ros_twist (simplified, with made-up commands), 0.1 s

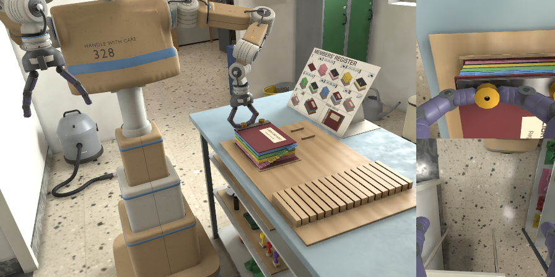R 471 -217 394, 0 0 -100, 0 100 0, 126, tips 0 -74 146, 0 74 147. L 246 393 81, 1 0 -100, 1 100 0, 18, tips 0 19 130, 0 -15 130. Base. Camera 1374 -109 679, -85 26 -46, 34 93 -10

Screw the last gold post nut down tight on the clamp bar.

right_twist: {linear: {x: 0.000, y: 0.000, z: 0.000}, angular: {x: 0.00, y: 0.00, z: 0.00}}
right_gripper: {position: 0.126}
right_thumb: {thumb_x: 0.000, thumb_y: 0.000, thumb_z: 0.000}
right_index: {index_x: 0.000, index_y: 0.000, index_z: 0.000}
left_twist: {linear: {x: 0.000, y: 0.000, z: 0.000}, angular: {x: -0.01, y: -0.02, z: -2.19}}
left_gripper: {position: 0.003}
left_thumb: {thumb_x: 0.000, thumb_y: 0.000, thumb_z: 0.000}
left_index: {index_x: 0.000, index_y: 0.000, index_z: 0.000}
cmd_vel: {linear: {x: 0.000, y: 0.000}, angular: {z: 0.00}}
